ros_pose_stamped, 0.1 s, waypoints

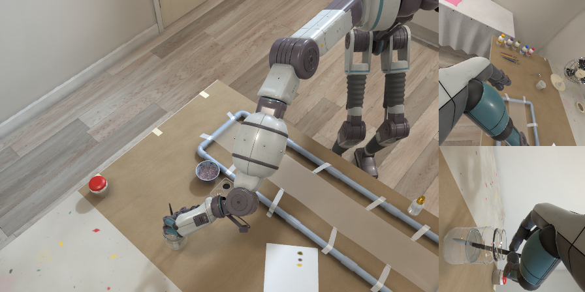R 758 -921 124, -51 -64 -58, 66 -72 22, 0, tips 25 44 133, 28 66 136, 9 55 82. L 651 -42 408, 53 -68 -51, -62 -72 32, 119, tips 21 13 152, 30 -130 154, 6 -130 154. Camera 1355 -754 1282, -60 0 -80, 4 100 -4
right_pose: {position: {x: 0.7582, y: -0.9208, z: 0.1239}, orientation: {x: 0.845, y: 0.274, z: -0.383, w: 0.254}}
right_gripper: {position: 0.0000}
right_thumb: {thumb_x: 0.0248, thumb_y: 0.0438, thumb_z: 0.1334}
right_index: {index_x: 0.0279, index_y: 0.0662, index_z: 0.1358}
right_middle: {middle_x: 0.0085, middle_y: 0.0552, middle_z: 0.0817}
left_pose: {position: {x: 0.6513, y: -0.0424, z: 0.4081}, orientation: {x: 0.838, y: -0.227, z: 0.398, w: 0.297}}
left_gripper: {position: 0.1190}
left_thumb: {thumb_x: 0.0213, thumb_y: 0.0135, thumb_z: 0.1519}
left_index: {index_x: 0.0299, index_y: -0.1296, index_z: 0.1536}
left_middle: {middle_x: 0.0058, middle_y: -0.1301, middle_z: 0.1545}

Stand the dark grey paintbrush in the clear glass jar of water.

right_pose: {position: {x: 0.7582, y: -0.9206, z: 0.1240}, orientation: {x: 0.845, y: 0.274, z: -0.383, w: 0.254}}
right_thumb: {thumb_x: 0.0248, thumb_y: 0.0418, thumb_z: 0.1334}
right_index: {index_x: 0.0279, index_y: 0.0682, index_z: 0.1358}
right_middle: {middle_x: 0.0086, middle_y: 0.0552, middle_z: 0.0809}
left_pose: {position: {x: 0.6510, y: -0.0424, z: 0.4082}, orientation: {x: 0.837, y: -0.227, z: 0.398, w: 0.297}}
